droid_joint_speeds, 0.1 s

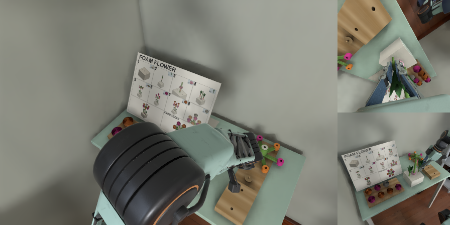R joints 29 18 16 120 32 42 -103, 471 9 129, 18 40 -90, -91 42 0, 12. Torso joints 229. Base. Camera 84 -157 842, 53 43 -73, 58 -81 -6

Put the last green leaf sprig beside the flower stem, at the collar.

[0.00, 0.03, 0.00, -0.01, 0.00, -0.02, -0.01, 1.00, 0.000, 0.000, 0.000, 0.00]
